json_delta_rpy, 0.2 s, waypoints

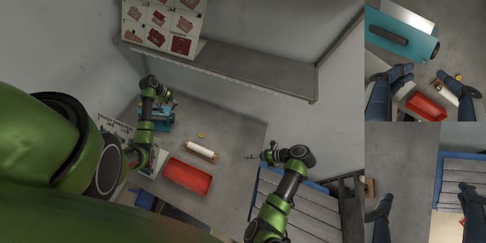R 518 -239 1003, 17 0 -98, 17 -98 3, 126, tips 0 -75 146, 12 74 147, -12 74 147. L 565 359 1066, 0 0 -100, 61 -80 1, 44, tips 0 31 145, 12 -30 146, -12 -30 146. Base. Head 26 57. Camera 97 31 1808, 49 24 -84, 44 -90 0

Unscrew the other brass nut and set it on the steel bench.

{"right": {"position": {"x": 0.1, "y": 0.2, "z": 0.0}}, "left": {"position": {"x": -3.5, "y": 56.0, "z": -1.9}, "rotation": {"roll": 0.0, "pitch": 0.1, "yaw": -7.5}, "thumb": {"thumb_x": 0.0, "thumb_y": 0.0, "thumb_z": -0.1}, "index": {"index_x": 0.0, "index_y": -0.1, "index_z": -0.1}, "middle": {"middle_x": 0.0, "middle_y": 0.5, "middle_z": 0.0}}, "base": {"forward": 0.1, "left": 0.0, "turn_left": 0.0}, "head": {"pan": -0.2, "tilt": 0.0}}
